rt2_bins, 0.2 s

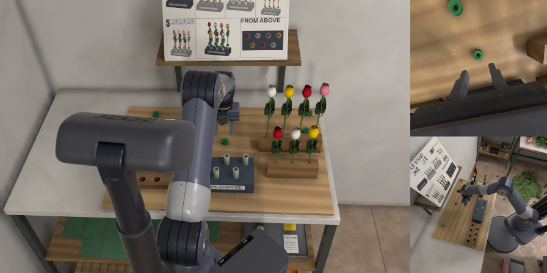R 400 -449 890, -1 1 -100, -71 -71 0, 42. Base. Camera -423 293 2014, 54 -43 -72, -66 -75 -5

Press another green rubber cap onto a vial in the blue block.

0 133 121 106 128 128 128 157 128 128 128
